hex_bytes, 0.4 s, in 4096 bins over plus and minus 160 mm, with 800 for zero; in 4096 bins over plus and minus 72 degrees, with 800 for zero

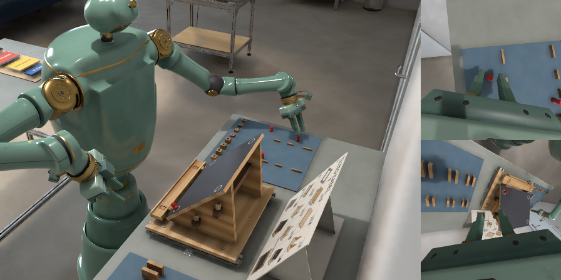R -210 723 818, 44 83 34, -22 -27 94, 32. L 393 985 1522, 36 86 -35, -70 0 -71, 29. Base. Camera 1037, 1 56 83, 100 -2 0

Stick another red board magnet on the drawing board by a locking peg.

800800800800800800B5B7BD80D86A800800800BB5800800800
